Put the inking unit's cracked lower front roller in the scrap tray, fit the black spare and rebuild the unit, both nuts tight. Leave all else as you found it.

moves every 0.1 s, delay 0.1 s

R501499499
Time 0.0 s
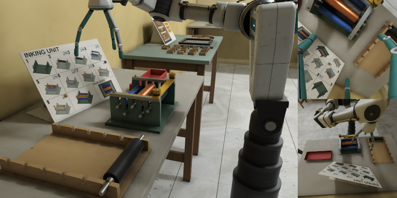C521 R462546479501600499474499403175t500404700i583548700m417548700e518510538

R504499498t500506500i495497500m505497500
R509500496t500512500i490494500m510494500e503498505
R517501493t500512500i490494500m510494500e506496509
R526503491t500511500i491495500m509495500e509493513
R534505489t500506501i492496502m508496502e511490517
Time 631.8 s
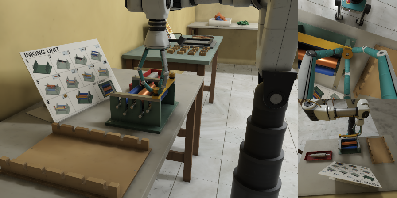C521 R508576462500600499446499416027t500481700i518511699m483510699e530500548

R501500498500544500500m503498501
R501500498500559500500t500503499i497499499m502498499
R502499499500564500500t500510497i488494497m510493496
R502499498500566500500t500517495i480489493m519489492
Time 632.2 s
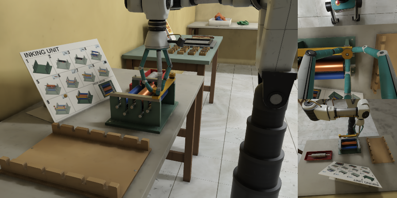C521 R508576462500600499411500454027t500480699i518510699m484510699e530501548

R501499498500566500500t500517494i481489493m519488492
R501499498500566500500t500514495i484491494m516489493
R500498498500566500500t500512496i485492495m515489494
R500498498500566500500t500514496i482491494m517487493e501501502
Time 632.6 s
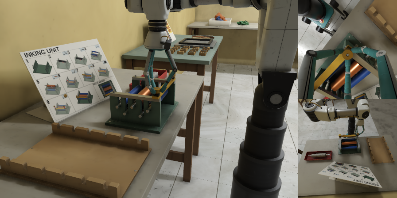C521 R509576462500600500406500534023t500482698i516509699m485510699e530503548

R500498498500566500500t500512497i485493495m515489494
R500499498500566501500
R500499499500566501500
R500499498500566500500t500512496
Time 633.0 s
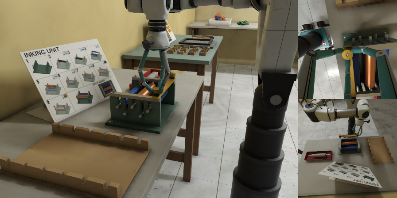C521 R509576462499600500461500592023t500482699i516509699m485510699e530504548

R500498498500566500500t500514495i482492493m518488492
R500499498500566500500t500512496i485493495m515489494
R500499498501566500500t500513496i482491494m518487493
R501499499500566500500t500511497i485492495m516488494
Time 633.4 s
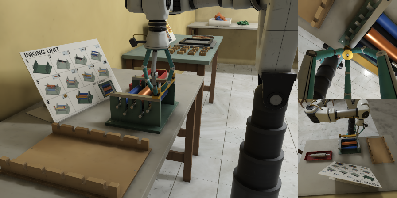C521 R509577462500600501551500586023t500483699i516510699m485510699e530506548

R501499499500566500500t500513496i482491493m518487492
R501499499500566500500t500511496i484492494m515488493e503503503
R501499499500566500500i484493494
R501499499500566500500m515489494
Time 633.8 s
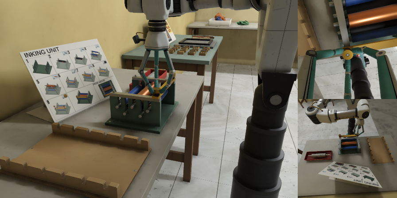C521 R509577462500600501595500531023t500482699i516509699m485510699e530507548

R501499499500566500500
R501499499500566500500t500512497
R501499498501566500500
R501498498500566500500i483493494m516488494
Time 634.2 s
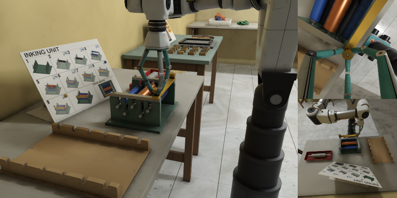C521 R509577462501600500587500451023t500482699i516509698m485510699e531510548

R500498498500566500500i484494494m515489494
R501498498500566500500t500513496i482494494
R501498498500563500500t500515495i480492492m518487492e502504501
R501498498500544500500t500512496i484494494m514489494
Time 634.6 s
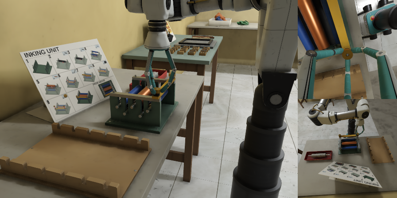C521 R509577462501600500524500403023t500482699i516509698m485509699e531513547

Rt500514495i481493493m517488493
Rt500516495i479492492m520487492
Rt500518494i477490491m522486490
hold
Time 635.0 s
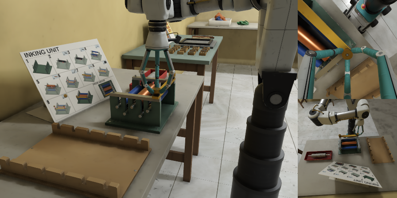C521 R509577462501600499496499400026t500480699i517509699m484510699e531513547

Rt500514496i483493494m517489494
Rt500505499i494498498m506496498
Rt500499500i501500500m499500500
Rt500499500i501501500m499501500
Rt500498500i501501500m498501500
Rt500498500i502502500m498501500
Rt500495500i505503500m494503500
Rt500494500i505503501m494503500
Ri504503501m495503500
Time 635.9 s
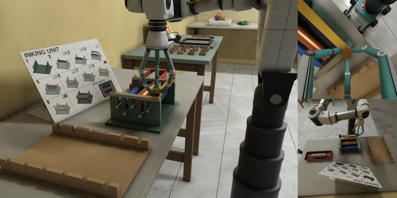C521 R509576462501600499496499400038t500474699i521512699m478513699e531513547

hold
R500499499500497500500i502501500
R500500499500478500500
R500500499500456500500
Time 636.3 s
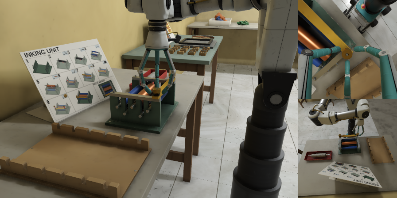C521 R509576462501600499499499400043t500472699i524514699m476514699e531513547

R501500499501440500500
R501499499500435500500
R501499498500434500500
R501500499500434500500
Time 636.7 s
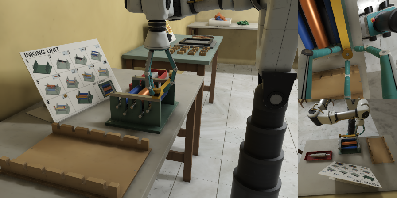C521 R509577462501600500565499424043t500472699i524514699m476514699e531511547

R501500499500434500500
R501499499500434500500
R500498499500434500500e501491503
R501499499500434501500e501490503
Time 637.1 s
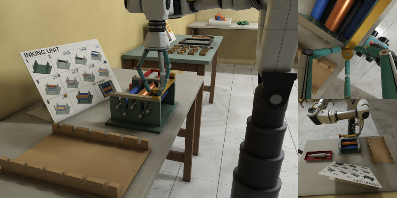C521 R509577462501600501600499496043t500472699i524514699m476514699e530508548

R501499499500434501500
R501499499500434500500
R500499499500434500500
R500499498500434500500
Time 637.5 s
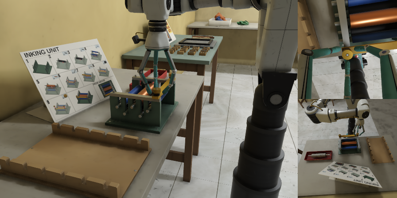C521 R509577462500600501563500578043t500472699i524514699m476514699e530506548

R501499498500434500500
R501499498500434500500
R501499499500434500500
R501499499500434500500
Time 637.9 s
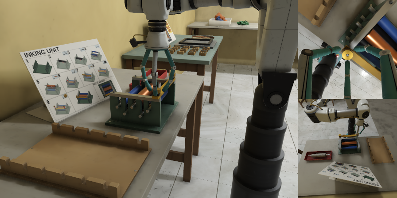C521 R509577462499600500496500600043t500472699i524514699m476514699e530504548

R501499499500435500500
R501499499500435500500e501493502
R501499499500434500500
R500499499500434500500
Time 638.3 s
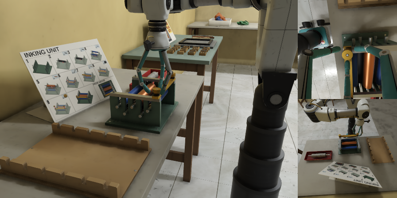C521 R509577462499600500424500565043t500472699i524514699m476514699e530502548

R500499499500434500500
R500499499500434500500
R501499499501434500500
R501499499501434500500
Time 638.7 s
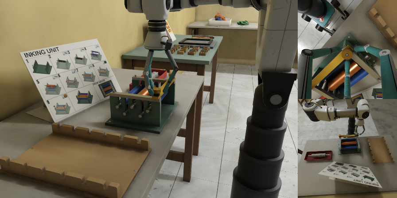C521 R508577462500600499401500488043t500472699i524514699m476514699e530501548

R501499499500434500500
R501499499500438500500
R501499499500457500500
hold
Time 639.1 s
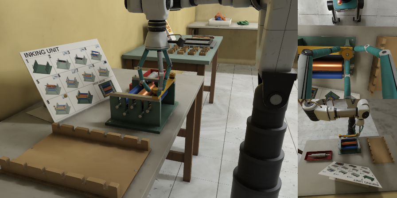C521 R508577462500600499439499421043t500472699i524514699m476514699e530501548

R501499498500494500500
hold
hold
Rt500502500i498499500m502499500
